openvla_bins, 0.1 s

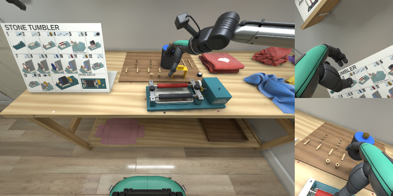R 91 -154 444, -41 52 75, -2 -83 56, 96, tips 15 -23 117, 21 113 119, 4 115 121, -12 115 117, -28 111 97. L -335 -271 258, -9 20 98, 15 97 -18, 38, tips 15 -20 125, 24 -73 125, 6 -73 125, -10 -40 66, -21 -39 59. Base. Head 0 34. Camera 374, 0 -65 -76

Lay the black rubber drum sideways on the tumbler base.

135 122 133 129 124 141 255 128 119 125 128 132 127 128 129 128 128 128 128 128 128 128 128 128 128 128 128 128 101 128 128 128 128 128 128 128 128 128 128 128 128 128 128 128 128 128 128 128 128
